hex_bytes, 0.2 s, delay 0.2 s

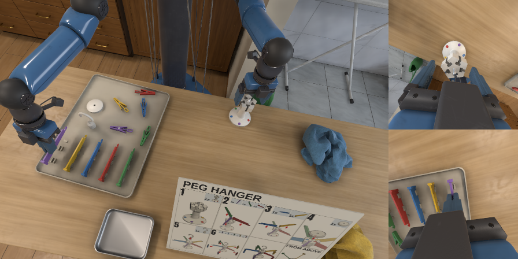R -402 673 249, -6 97 -24, -97 1 25, 4. L 255 615 434, 0 100 1, -99 0 -11, 86. Camera 1556, 8 89 45, 100 -9 0

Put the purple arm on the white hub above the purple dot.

800800800800800800FFF80080083F80080080015D
